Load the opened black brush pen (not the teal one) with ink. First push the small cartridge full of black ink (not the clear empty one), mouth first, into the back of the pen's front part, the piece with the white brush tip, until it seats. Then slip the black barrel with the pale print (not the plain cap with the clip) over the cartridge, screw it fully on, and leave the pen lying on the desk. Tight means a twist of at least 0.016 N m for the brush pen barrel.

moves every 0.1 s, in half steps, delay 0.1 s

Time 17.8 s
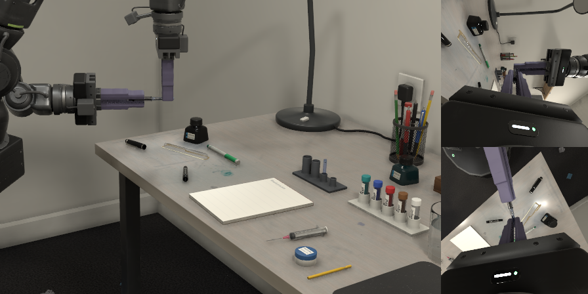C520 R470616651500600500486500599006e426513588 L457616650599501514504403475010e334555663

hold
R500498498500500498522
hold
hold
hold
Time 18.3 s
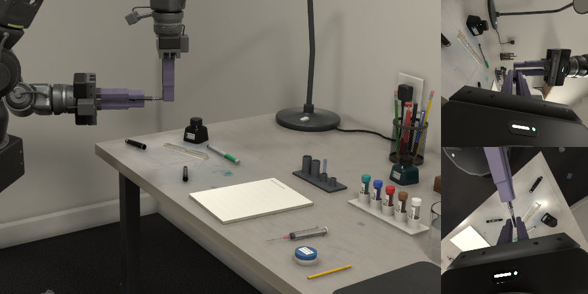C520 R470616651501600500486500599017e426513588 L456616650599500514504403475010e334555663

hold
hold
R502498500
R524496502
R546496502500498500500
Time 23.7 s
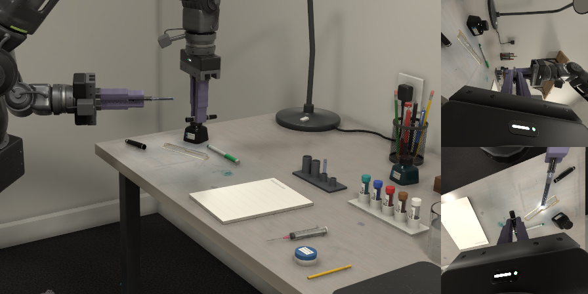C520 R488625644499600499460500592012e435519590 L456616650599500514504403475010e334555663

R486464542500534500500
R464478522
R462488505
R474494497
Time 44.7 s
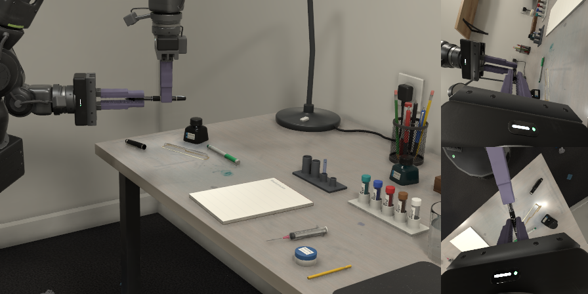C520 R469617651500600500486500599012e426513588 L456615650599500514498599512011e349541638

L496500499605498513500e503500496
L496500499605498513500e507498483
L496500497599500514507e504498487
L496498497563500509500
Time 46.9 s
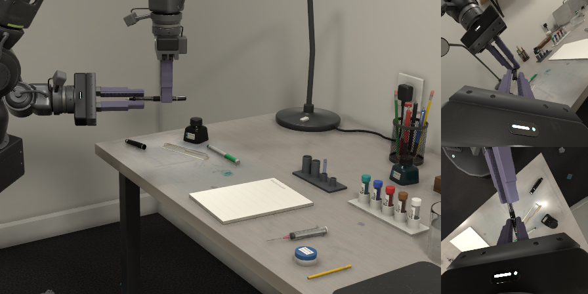C520 R469617651500600500486500599012e426513588 L456616650599501515510572431018e333557665

L498498498395500485500e462578542
L498498498395500485500
L496498499395500485500
L496498499397500486500
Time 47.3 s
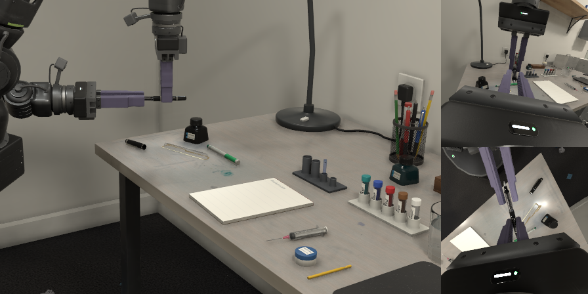C520 R469617651500600500486500599012e426513588 L456616650599501515515497401018e324573674

L498498498397500486500e463600512
L498498498395500485500
L498498500395500485500
L498496500395500483500e481562493
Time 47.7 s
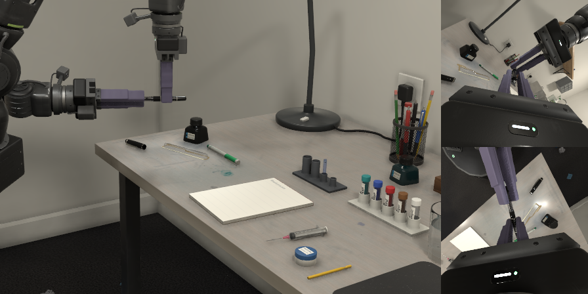C520 R469617651500600500486500599012e426513588 L456616650599501515510424435018e316593677

L496496499395500483500e492522497
L496498497395500485500e498502500
L498500498395500487500e500500500
L498500498395500487500e502498500
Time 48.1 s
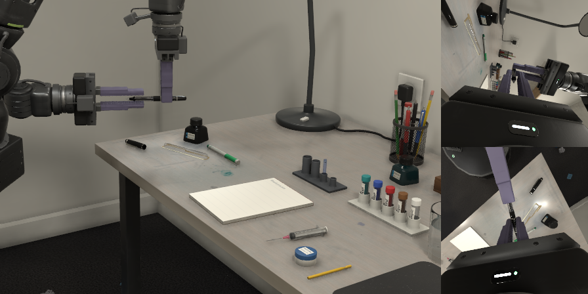C520 R469617651500600500486500599012e426513588 L456615650599500515498401511018e313601676

L498498500395500485500e502498500
L498498498395500485500e500500500
L498498498401500486497e500500500
L498498500437500491500e500500500
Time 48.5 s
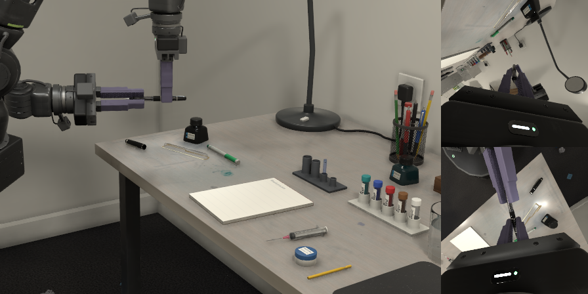C520 R469617651500600500486500599012e426513588 L456616650599500515488440579018e314601676

L498498500474500497500
hold
L496498497500500500497
hold
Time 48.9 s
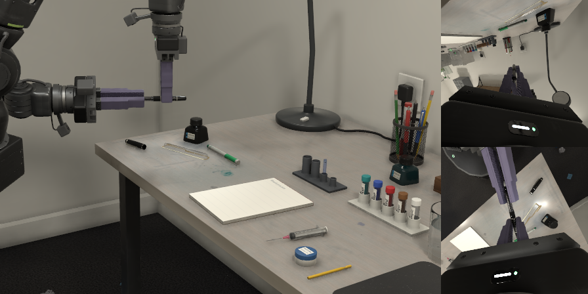C520 R469617651500600500486500599012e426513588 L456616650599501515487458590012e314601676

L498498500500500498497
hold
L498498500500500500500
hold
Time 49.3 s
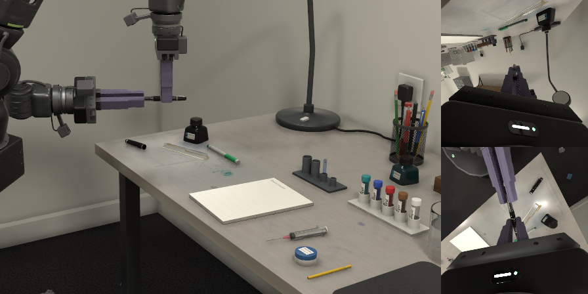C520 R469617651500600500486500599012e426513588 L456616650599500515487459590011e313602675

hold
L498498500546500506500
L498498500591500512500
L498498500607500513500
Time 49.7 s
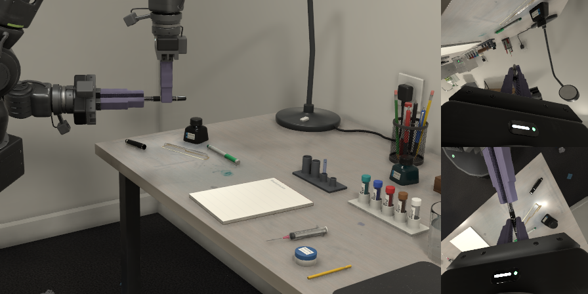C520 R469617651500600500486500599012e426513588 L456616650599500514489437577011e315598676

L498498500607500513500
L498498500605500513500
L498498500605500513500
L498498500605498513500
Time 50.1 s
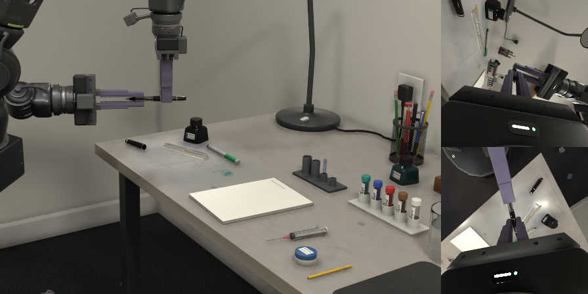C520 R469617651500600500486500599012e426513588 L456616650599500514499400506011e323576675

L498498500603498514500
L498498500605500515500
L496498499605500513500
L498498500605500513500
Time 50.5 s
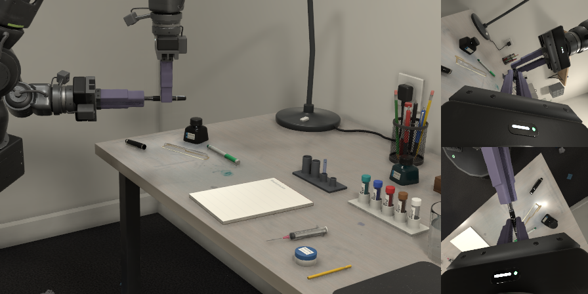C520 R469617651500600500486500599012e426513588 L456616650599500514510429431011e332558666

L498498500605500513500
L496498499605498513500
L496500499605498513500
L498498500605500515500
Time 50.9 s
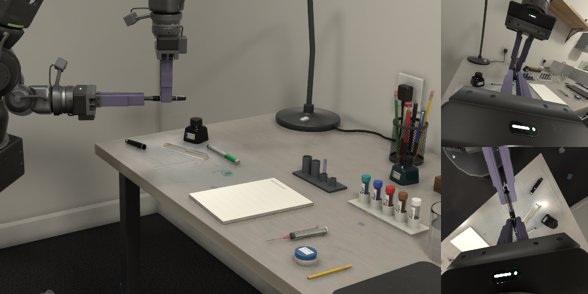C520 R469617651500600500486500599012e426513588 L456616650599500514514503401011e340548655

L498498500605500515500
L496498497605500513500
L496500499605500513500e523488451
L496498499605498513500e511494475
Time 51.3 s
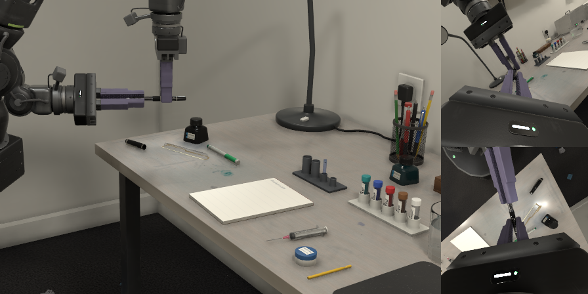C520 R469617651500600499486500599012e426513588 L456616650599500514509576436011e347542641

L496498499605498513500e503498492
L496498499605500513500e503500496
L496500497605500513500e500500502
L496498497605500513500e497502506
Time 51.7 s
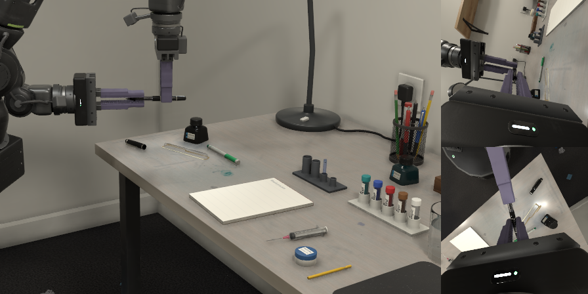C520 R469617651500600500486500599012e426513588 L456615650599500514498599512011e349541638

L496500497607500515500e503498494
L496500497607500515500e507496483
L496500497599500514517e506498487
L496500497564500507500
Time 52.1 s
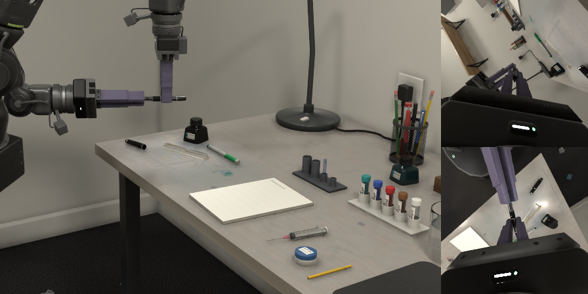C520 R469617651500600500486500599012e426513588 L456616650599500514488559580011e349540637

L496498499524500502500e500502500
L498500500506500501500
hold
L498496498
